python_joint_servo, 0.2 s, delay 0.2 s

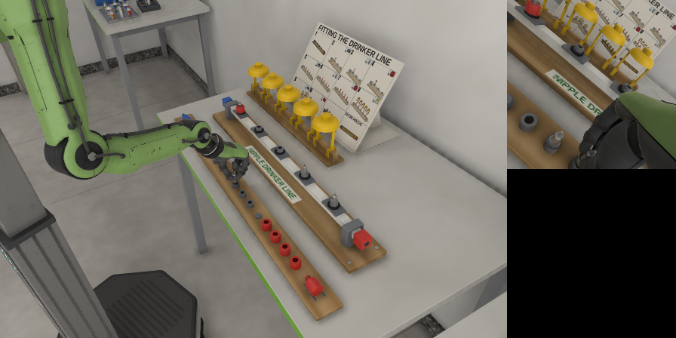R joints -16 13 91 -39 21, 375 -262 55, 0 0 -100, 97 -23 0, 3, tips 15 37 124, 24 55 125, 6 56 126, -10 40 59. Torso joints 937. Base. Camera -214 -915 786, 55 54 -63, 66 -75 -7
arm.servo_j([-0.286, 0.228, 1.587, -0.683, 0.371])
arm.gripper.move(0.003)
arm.move_thumb(0.015, 0.037, 0.124)
arm.move_index(0.024, 0.055, 0.125)
arm.move_middle(0.006, 0.056, 0.126)
arm.move_ring(-0.010, 0.040, 0.059)
torso.move(0.937)
base.move(0.000, 0.000, 0.000)

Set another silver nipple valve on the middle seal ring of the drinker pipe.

arm.servo_j([-0.277, 0.274, 1.777, -0.896, 0.451])
arm.gripper.move(0.000)
arm.move_thumb(0.016, 0.046, 0.122)
arm.move_index(0.023, 0.050, 0.123)
arm.move_middle(0.006, 0.051, 0.123)
arm.move_ring(-0.010, 0.041, 0.057)
